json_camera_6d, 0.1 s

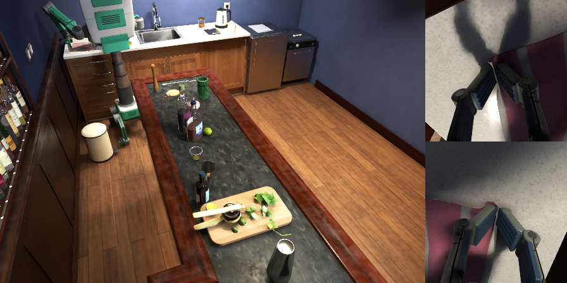R -1310 -1039 3162, 0 77 63, 18 62 -76, 3. L -1567 -1008 3126, 0 78 63, -18 -62 76, 3. Base. Camera 2069, -1 -78 -62
{"right": {"position": [-1.310, -1.039, 3.162], "rotation": [0.984, -0.113, 0.135, 0.176, 0.623, -0.762], "gripper": 0.003}, "left": {"position": [-1.567, -1.008, 3.126], "rotation": [-0.984, 0.113, -0.138, -0.178, -0.622, 0.763], "gripper": 0.003}, "base": [0.000, 0.000, 0.000]}

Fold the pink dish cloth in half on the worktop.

{"right": {"position": [-1.272, -1.058, 3.172], "rotation": [0.968, -0.160, 0.195, 0.253, 0.605, -0.755], "gripper": 0.000}, "left": {"position": [-1.523, -1.016, 3.121], "rotation": [-0.969, 0.154, -0.192, -0.246, -0.605, 0.757], "gripper": 0.002}, "base": [0.000, 0.000, 0.000]}
